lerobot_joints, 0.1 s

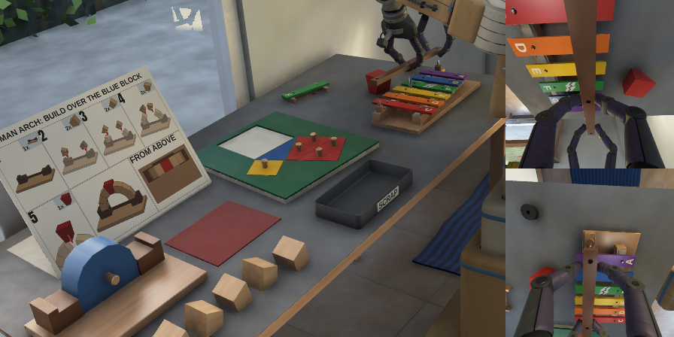R joints 116 31 -110 109 -71 16 -8, 388 -211 100, 0 8 -100, -100 7 0, 20, tips 0 -18 145, 0 18 146. L joints 109 -7 -103 75 -58 21 -4, 399 -76 112, -2 -34 -94, 100 -7 1, 13, tips 0 13 144, 0 -16 145. Torso joints 379. Base. Camera -377 1477 749, 58 -67 -46, -79 -60 -13
{"right_j1.pos": 116.1, "right_j2.pos": 31.3, "right_j3.pos": -109.9, "right_j4.pos": 109.2, "right_j5.pos": -71.4, "right_j6.pos": 16.1, "right_j7.pos": -8.3, "right_grip.pos": 16, "right_thumb_x.pos": 0.0, "right_thumb_y.pos": -18.4, "right_thumb_z.pos": 145.5, "right_index_x.pos": 0.0, "right_index_y.pos": 17.9, "right_index_z.pos": 146.0, "left_j1.pos": 109.4, "left_j2.pos": -7.2, "left_j3.pos": -103.1, "left_j4.pos": 75.2, "left_j5.pos": -58.2, "left_j6.pos": 21.1, "left_j7.pos": -4.2, "left_grip.pos": 10, "left_thumb_x.pos": 0.0, "left_thumb_y.pos": 12.9, "left_thumb_z.pos": 143.7, "left_index_x.pos": 0.0, "left_index_y.pos": -16.2, "left_index_z.pos": 144.8, "t1.pos": 379.2, "forward.pos": 0.0, "left.pos": 0.0, "turn_left.pos": 0.0}

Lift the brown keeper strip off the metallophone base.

{"right_j1.pos": 118.1, "right_j2.pos": 30.8, "right_j3.pos": -111.0, "right_j4.pos": 109.0, "right_j5.pos": -70.7, "right_j6.pos": 17.8, "right_j7.pos": -8.2, "right_grip.pos": 37, "right_thumb_x.pos": 0.0, "right_thumb_y.pos": -32.2, "right_thumb_z.pos": 145.6, "right_index_x.pos": 0.0, "right_index_y.pos": 31.1, "right_index_z.pos": 146.2, "left_j1.pos": 111.1, "left_j2.pos": 1.4, "left_j3.pos": -101.3, "left_j4.pos": 84.0, "left_j5.pos": -59.9, "left_j6.pos": 20.8, "left_j7.pos": -4.3, "left_grip.pos": 0, "left_thumb_x.pos": 0.0, "left_thumb_y.pos": -20.1, "left_thumb_z.pos": 122.1, "left_index_x.pos": 0.0, "left_index_y.pos": 31.2, "left_index_z.pos": 108.2, "t1.pos": 380.9, "forward.pos": 0.1, "left.pos": 0.0, "turn_left.pos": 0.0}
